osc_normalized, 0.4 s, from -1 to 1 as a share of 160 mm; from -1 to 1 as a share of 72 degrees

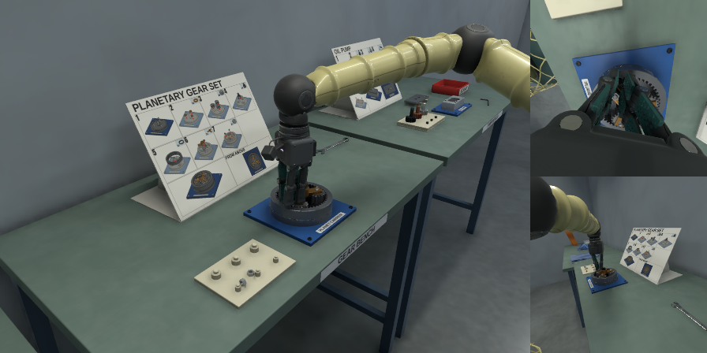R 727 -62 78, 0 0 -100, 88 -48 0, 12. Base. Camera 292 634 530, 53 -72 -44, -81 -59 0

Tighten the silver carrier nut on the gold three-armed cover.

[0.016, -0.009, 0.000, 0.002, 0.001, -0.107, 1.00, 0.000, 0.000, 0.000]
